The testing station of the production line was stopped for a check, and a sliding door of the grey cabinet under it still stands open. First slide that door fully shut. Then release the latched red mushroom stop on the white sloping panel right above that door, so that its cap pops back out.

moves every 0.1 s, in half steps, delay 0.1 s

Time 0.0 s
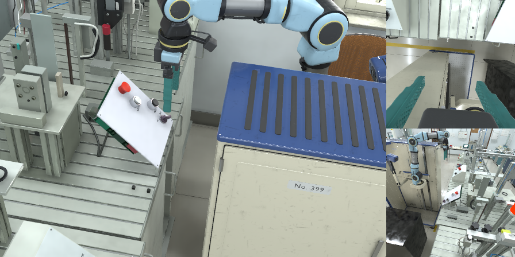C540 R498679489500600500516500599080e583633511

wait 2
R502506500e500506500
R502514500e500514500
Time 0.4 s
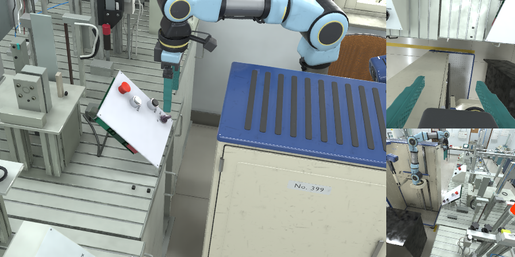C540 R498680489500600500516500599080e583634511

R500518500e500522500
R500524502e500526500
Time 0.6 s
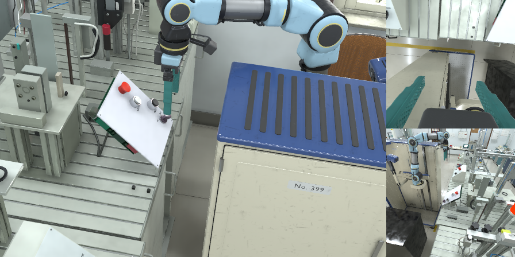C540 R498682489500600500516500599080e583636511

R500530502e500532500
R502536500e500538500
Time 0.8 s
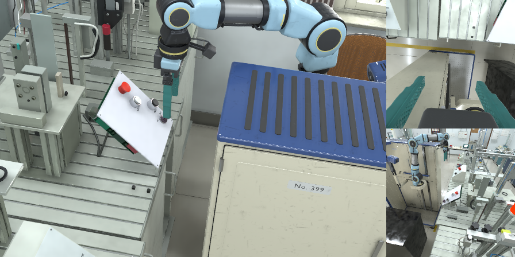C540 R498686489500600500516500599080e583639511

R502542502e500540500
R502548500e502540500
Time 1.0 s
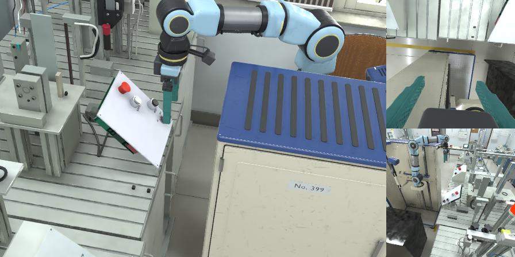C540 R498691489500600500516500599080e583644511

R500546500e502540500
R500542502e500540500
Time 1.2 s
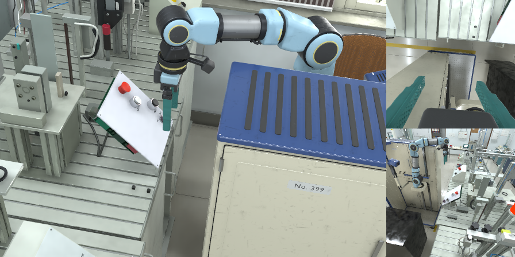C540 R498696489500600500516500599080e583648511

R500538502e500540500
R502538500e500540500
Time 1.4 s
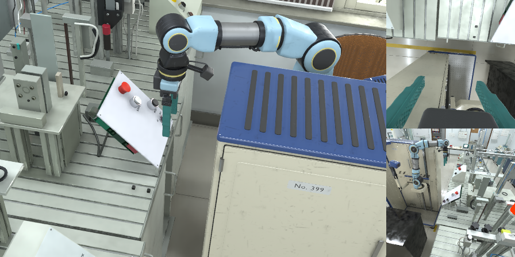C540 R498701489500600500516500599080e583653511

R502538500e500540500
R502538500e500540500
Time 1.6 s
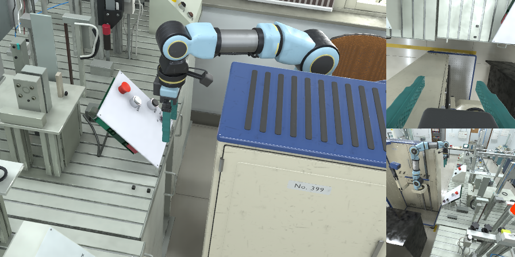C540 R498705489500600500516500599080e583657511

R500540502e500540500
R500538500e500540500
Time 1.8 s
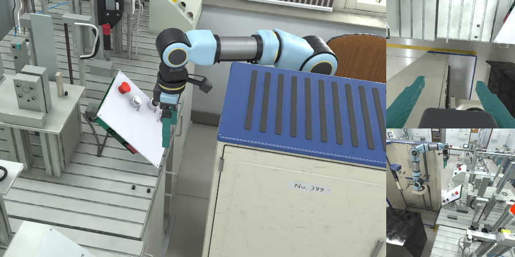C540 R498710489500600500516500599080e583662511

R500538500e500540500
R500538500e500540500
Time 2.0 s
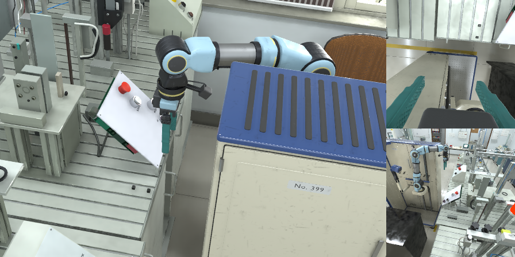C540 R498714489500600500516500599080e583666511

R502538500e500540500
R502540500e500540500
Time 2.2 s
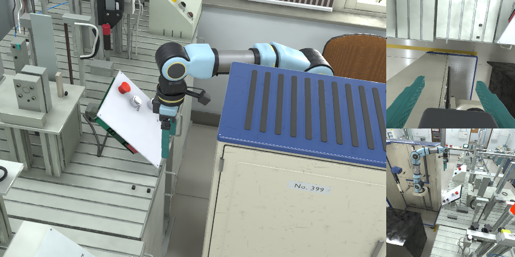C540 R498718489500600500516500599080e583671511

R502540500e500540500
R500538502e500540500
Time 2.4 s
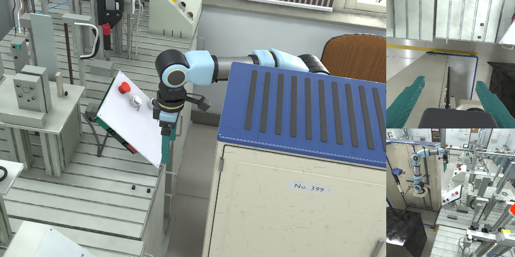C540 R498723489500600500516500599080e583675511

R500536502e500540500
R500536500e500540500
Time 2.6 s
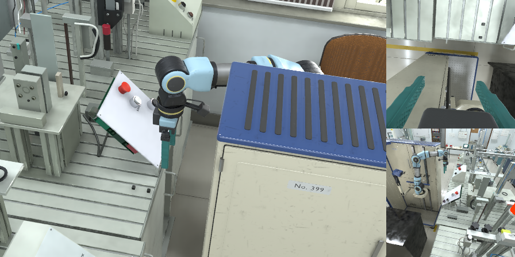C540 R498727489500600500516500599080e583679511

R502538500e500540500
R502542502e500540500
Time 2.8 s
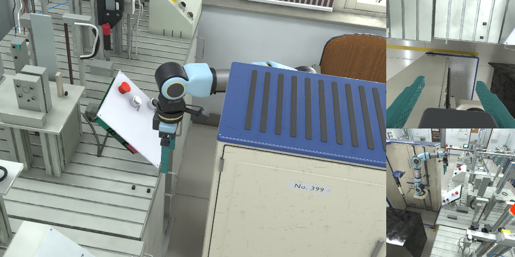C540 R498733489500600500516500599080e583684511

R500540500e500540500
R500538500e500540500
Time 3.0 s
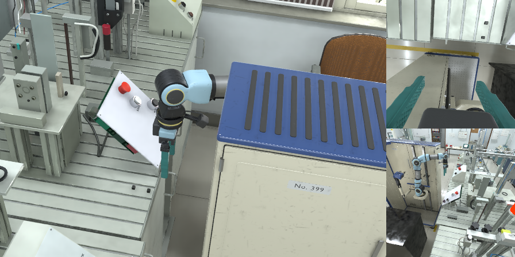C540 R498736489500600500516500599080e583688511

R500538500e500540500
R502540500e500540500
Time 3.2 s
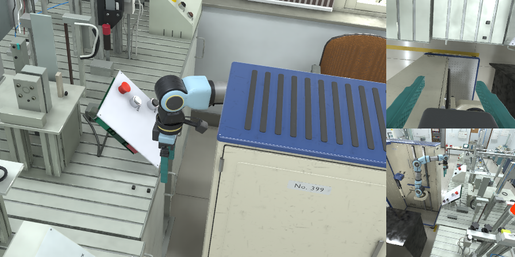C540 R498741489500600500516500599080e583693511

R502538502e500540500
R500538500e500540500
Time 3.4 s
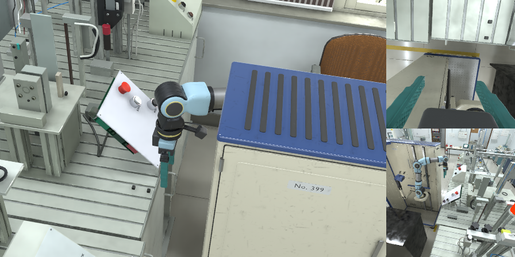C540 R498745489500600500516500599080e583697511

R500538500e500540500
R502540500e500540500
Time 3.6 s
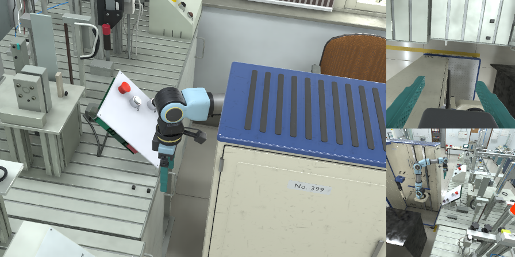C540 R498751489500600500516500599080e583702511

R502538502e500540500
R500538500e500540500
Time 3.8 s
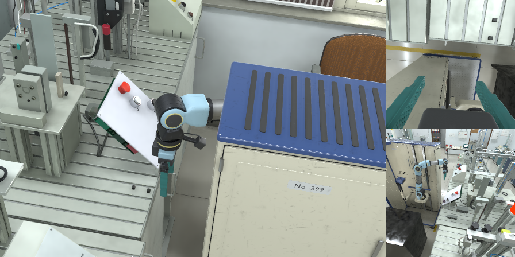C540 R498754489500600500516500599080e583706511

R500538500e500540500
R500540500e500540500
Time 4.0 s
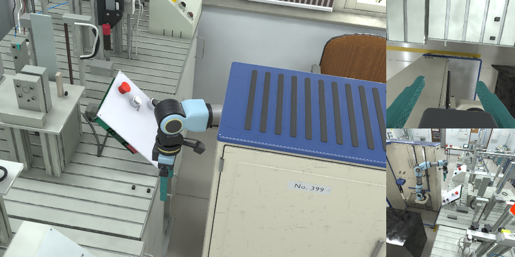C540 R498759489500600500516500599080e583711511

R500538502e500540500
R500538502e500540500
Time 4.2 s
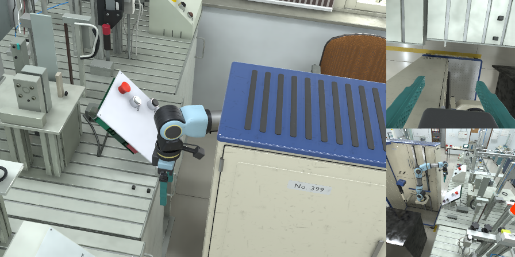C540 R498763489500600500516500599080e583715511

R502538500e500540500
R502538500e500540500
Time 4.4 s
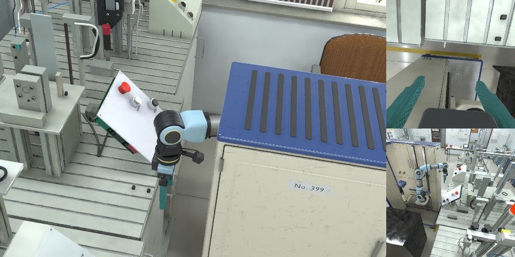C540 R498767489500600500516500599080e583720511

R502538500e500540500
R500536500e500540500
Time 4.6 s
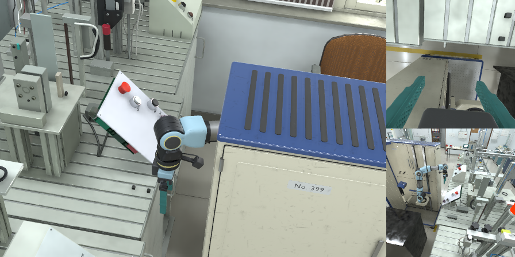C540 R498772489500600500516500599080e583724511

R500532500e498540500
R500528502e498540500
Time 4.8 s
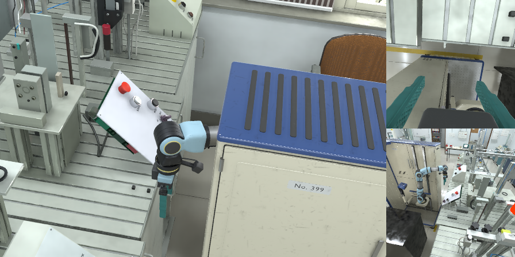C540 R498776489500600500516500599080e583728511

R502522500e498530500
R500514500e500518500
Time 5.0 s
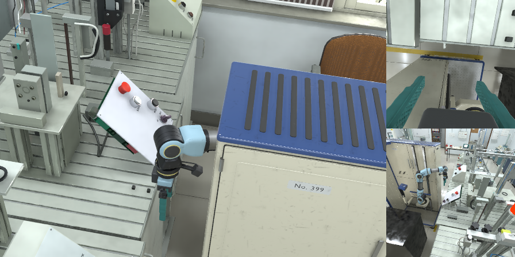C540 R498778489500600500516500599080e583732511

R500508500e500508500
hold
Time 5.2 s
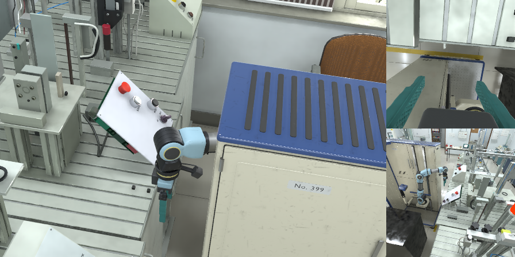C540 R498779489500600500516500599080e583733511

hold
R504508510
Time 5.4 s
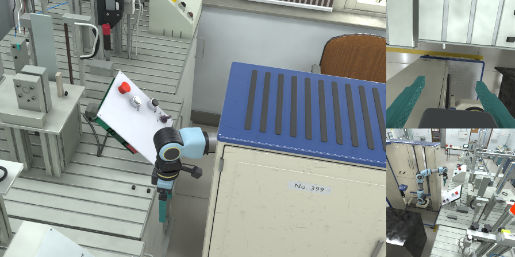C540 R498779489500600500516500599080e583733511

R508518520500500500497
R510524528
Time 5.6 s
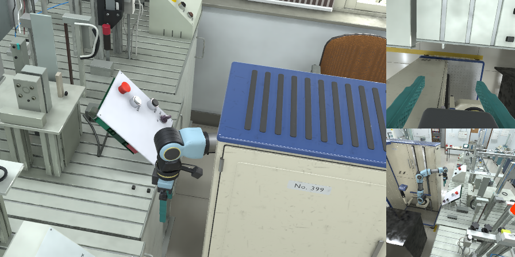C540 R499781491500600500516500599079e585733511

R510528534500500502496
R512532540
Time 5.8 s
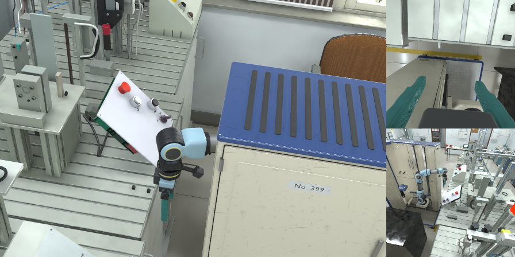C540 R500784495499600500516500599075e587733511

R512534544502500504500
R513538548502500506500
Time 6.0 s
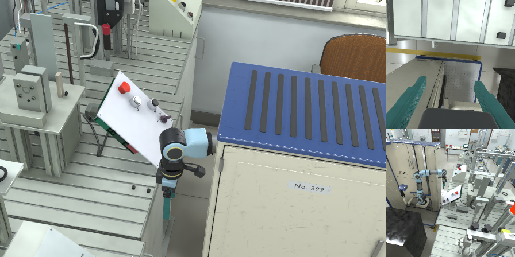C540 R501788500498600501516500599075e591733510

R515542550500500506495e534500500
R515544556500500506500
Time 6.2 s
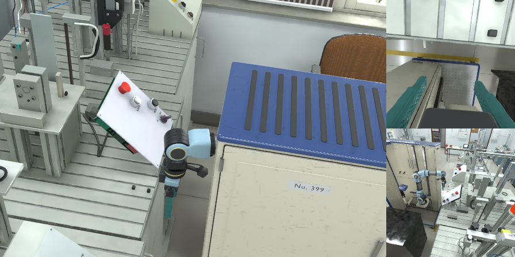C540 R503793505496600501516500599070e594733510

R517544558502500508497
R517546560502500510500
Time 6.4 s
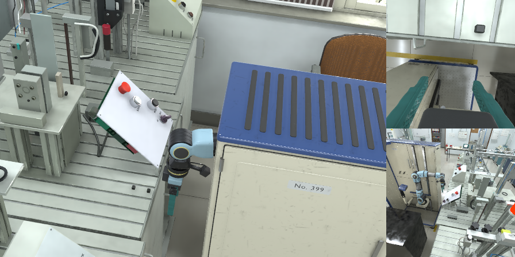C540 R504798512493600501516500599067e598733509

R517546562502500512497
R519548564504500512500
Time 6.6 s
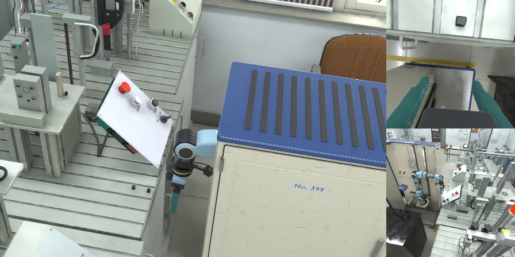C540 R506804518489599501516500599064e602733508

R517548564504500512497
R515548566504500514500
